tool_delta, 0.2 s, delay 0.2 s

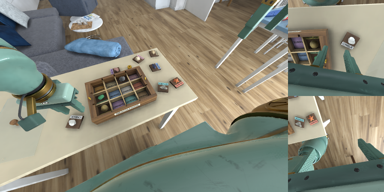R 337 144 312, 0 100 0, 92 0 40, 110. L -250 320 130, 0 100 1, -99 0 -15, 43. Base. Camera 1229, 0 86 50, 100 0 0

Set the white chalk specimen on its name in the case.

R500500500500500500500 L520552532500502524500 B500500500
